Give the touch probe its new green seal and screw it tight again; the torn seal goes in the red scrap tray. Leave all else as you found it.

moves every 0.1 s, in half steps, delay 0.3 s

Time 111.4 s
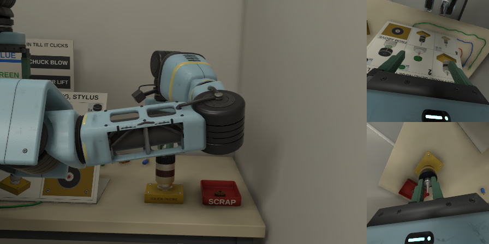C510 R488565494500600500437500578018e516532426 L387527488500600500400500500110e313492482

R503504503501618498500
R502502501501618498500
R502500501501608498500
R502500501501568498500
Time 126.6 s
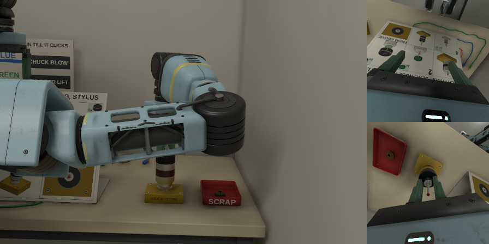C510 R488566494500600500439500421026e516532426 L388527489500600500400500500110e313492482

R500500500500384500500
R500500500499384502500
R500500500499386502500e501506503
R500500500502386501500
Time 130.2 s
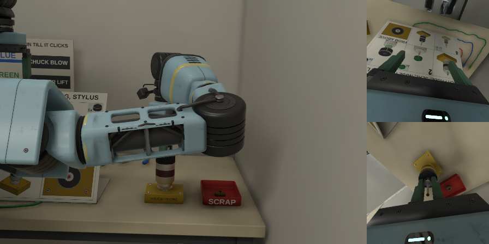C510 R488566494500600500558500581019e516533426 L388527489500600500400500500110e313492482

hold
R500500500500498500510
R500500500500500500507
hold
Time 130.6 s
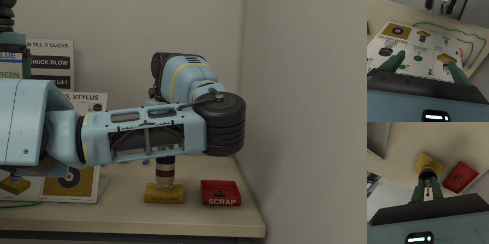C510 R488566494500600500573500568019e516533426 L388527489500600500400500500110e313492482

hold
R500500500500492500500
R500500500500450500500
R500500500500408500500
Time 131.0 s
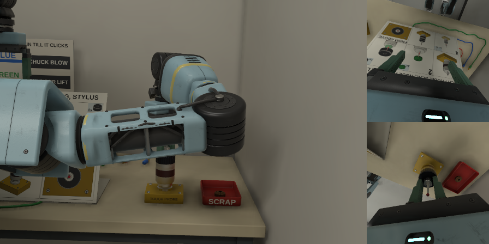C510 R488566494500600500573500568026e516533426 L388527489500600500400500500110e313492482

R500500500500388500500
R500500500500386500500
R500500500500386500500
R500500500499384502500
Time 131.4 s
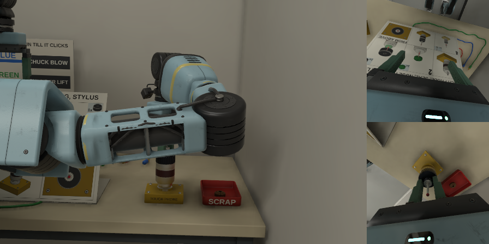C510 R488566494500600500535500594026e516532426 L388527489500600500400500500110e313492482

R500500500499384502500
R500500500500384500500
R500500500500384500500
R500500500500386500500
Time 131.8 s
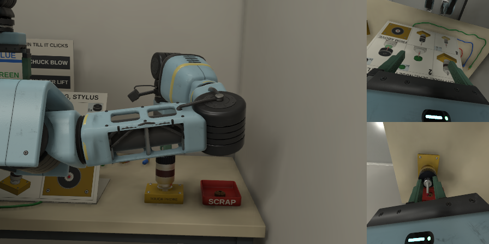C510 R488566494500600500450500587026e516532426 L388527489500600500400500500110e313492482

R500500500500386500500
R500500500500384500500
R500500500499384502500
R500500500499386502500e501506503
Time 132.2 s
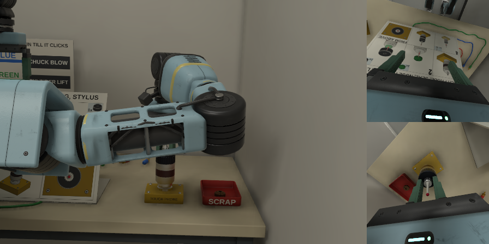C510 R488566494500600500402500518026e516532426 L388527489500600500400500500110e313492482

R500500500500386500500
R500502500500384500500
R500500500500384500500
R500500500500386500500
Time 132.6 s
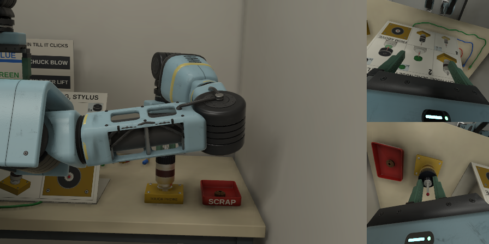C510 R488566494500600500423499436026e516533426 L387527489500600500400500500110e313492482

R500500500500386500500
R500500500499384502500
R500500500499384502500
R500500500500386500500
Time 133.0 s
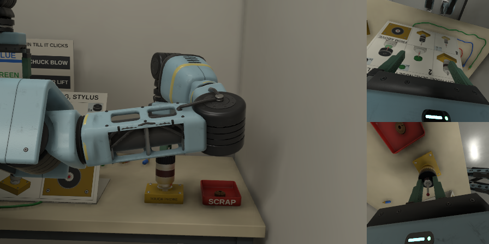C510 R488566494500600500500500400026e516532426 L387527489500600500400500500110e313492482

R500500500502386501500
R500500500499392502474
R500500500500432500500
R500500500500476500500
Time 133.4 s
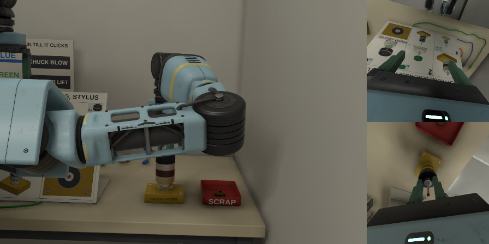C510 R488566494500600500576499435026e516532426 L388527489500600500400500500110e313492482

hold
R500500500500510500500
R500500500500550500500
R500500500500592500500
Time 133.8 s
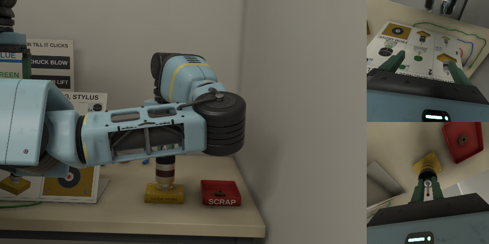C510 R488566494500600500596500472019e516532426 L388527489500600500400500500110e313492482

R500500500501610498500e501506503
R500500500501614498500
R500500500500616500500
R500500500500616500500
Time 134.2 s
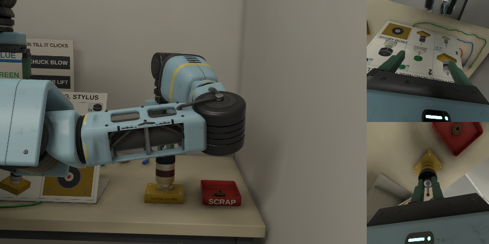C510 R488566494500600500573500431019e516533426 L388527489500600500400500500110e313492482

R500500500499616497500
R500500500499614497500
R500500500500614500500
R500500500500616500500
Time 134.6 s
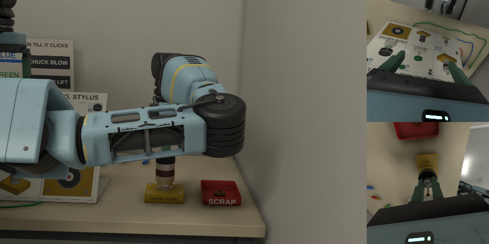C510 R488566494500600500494500400019e516533426 L387527489500600500400500500110e313492482

R500500500500616500500
R500500500500616500500
R500500500501614498500
R500500500499614497500
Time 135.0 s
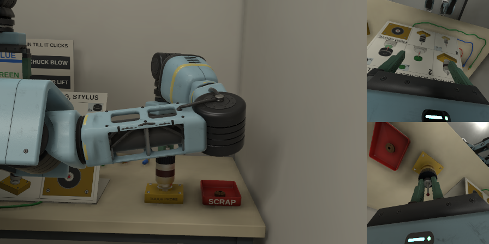C510 R488566494500600500420500440019e516532426 L388527489500600500400500500110e313492482

R500500500498616499500
R500500500501616498500e501506503
R500500500501616498500
R500500500500616500500
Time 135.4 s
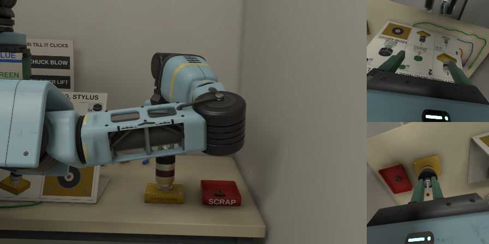C510 R488566494500600499403500523019e516532426 L388527489500600500400500500110e313492482

R500500500500614500500
R500500500499614497500
R500500500499616497500
R500500500500608500500
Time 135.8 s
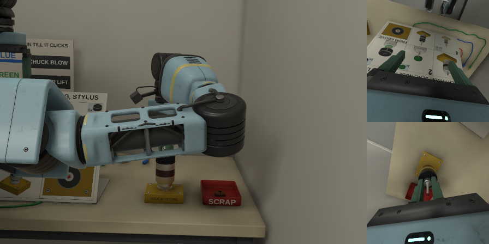C510 R488566494500600500455500590019e516533426 L388527489500600500400500500110e313492482

R500500500500568500500
hold
hold
hold
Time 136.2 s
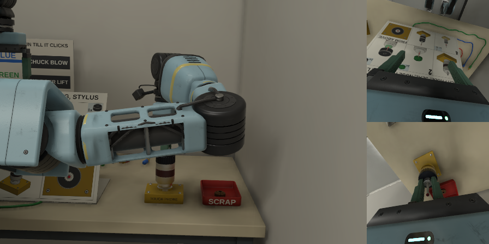C510 R488566494500600500533500595019e516532426 L388527489500600500400500500110e313492482

R500500500500524500500
R500500500500544500500
R500500500500534500500
hold
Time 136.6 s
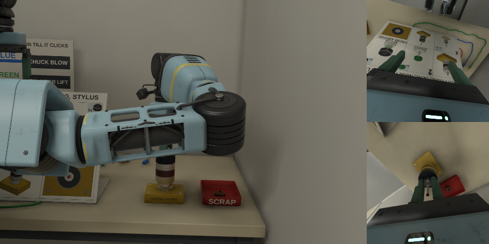C510 R488566494500600500543500590019e516532426 L388527489500600500400500500110e313492482

hold
R500500500500502500514
hold
hold
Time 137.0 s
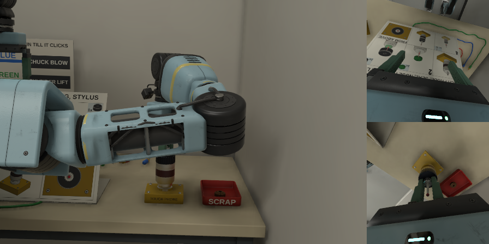C510 R488566494500600500555500584019e516532426 L388527489500600500400500500110e313492482

hold
R500494500
R500470500
R500444500
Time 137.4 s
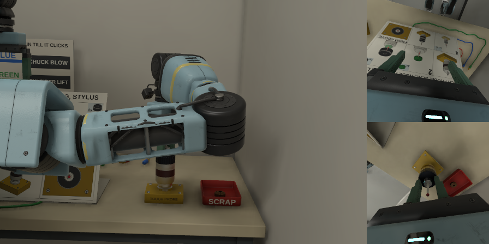C510 R488566494500600500556500583033e516532426 L388527489500600500400500500110e313492482

R497432501e493470512
R498432499500492500540e491466512
R500428494500452500540e491464507
R499424485500414500540e492468505
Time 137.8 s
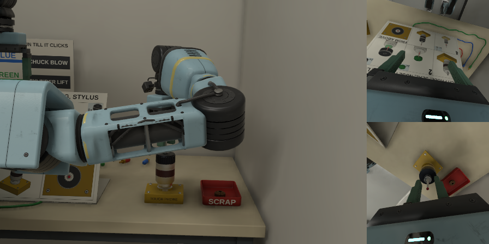C510 R489558494500600500556500583033e515527427 L388527489500600500400500500110e313492482

R499436476500408500533e494472493
R500450468500418500500e494466476
R501458464500426500500e494464466
R502466462500434500500e493466461
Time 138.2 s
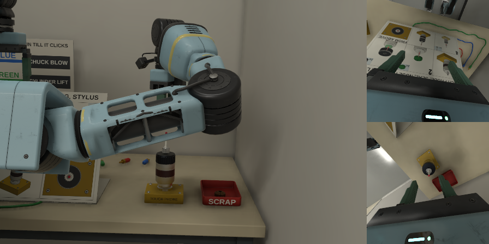C510 R488542492500600500516500599068e514520428 L388527489500600500400500500110e313492482

R501474464498444499500e495474464
R501484475498464499500e497486475
R500494489499484502500e498492489
hold
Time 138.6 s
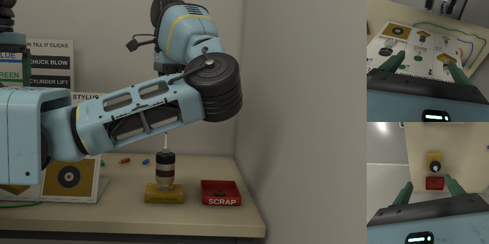C510 R488533483500600500459500591080e512514420 L387527489500600500400500500110e313492482

R500500500500500500500
hold
hold
hold
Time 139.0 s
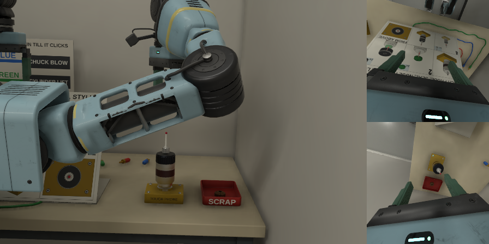C510 R488532482500600500452500588080e512513418 L388527489500600500400500500110e313492482

hold
hold
hold
hold
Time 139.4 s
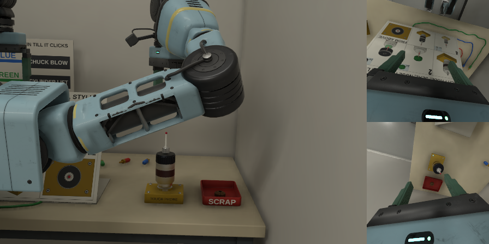C510 R488532482500600500453500588080e512513418 L388527489500600500400500500110e313492482

hold
hold
hold
hold
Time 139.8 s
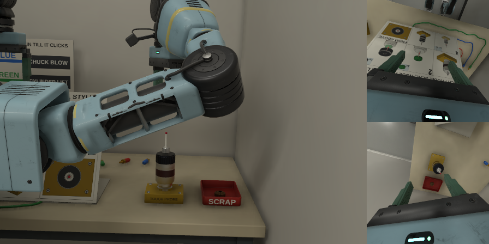C510 R488532482500600500453500588080e512513418 L388527489500600500400500500110e313492482

done
